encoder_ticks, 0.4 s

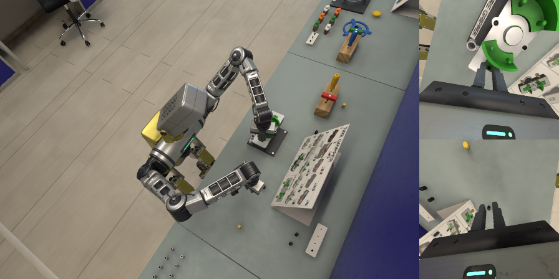R joints 120 14 -101 76 -61 93 156, 463 -31 177, 0 0 -100, -100 9 0, 16. L joints -25 137 33 115 -52 72 155, 376 240 128, 0 0 -100, 92 38 0, 16. Torso joints 302. Base. Camera 636 -338 1316, -36 32 -88, 82 55 -13
3409,2203,899,2917,1350,3111,3821,16,1764,3605,2419,3361,1456,2869,3816,16,302,0,0,2048

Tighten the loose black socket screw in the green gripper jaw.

3409,2203,899,2917,1350,3111,3821,16,1764,3604,2419,3361,1456,2869,3816,0,302,0,0,2048
